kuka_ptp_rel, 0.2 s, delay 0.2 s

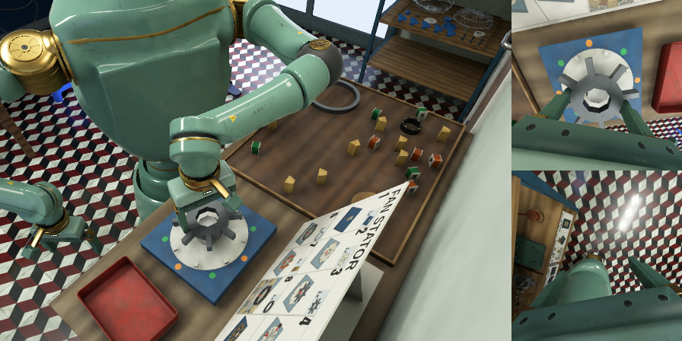R joints 75 83 -122 133 -158 63 -99, 247 -350 664, 0 0 -100, -50 -87 0, 110. L joints 109 4 -93 86 129 -105 116, 483 -48 910, 0 -1 -100, 2 -100 1, 85. Torso joints 225. Base. Camera 863 -155 1491, -57 33 -75, 48 88 1

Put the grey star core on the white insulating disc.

L: PTP_REL {A1 -0.45, A2 -0.03, A3 -0.18, A4 0.07, A5 -0.59, A6 0.35, A7 -0.07}
L: GRIP(75.7)
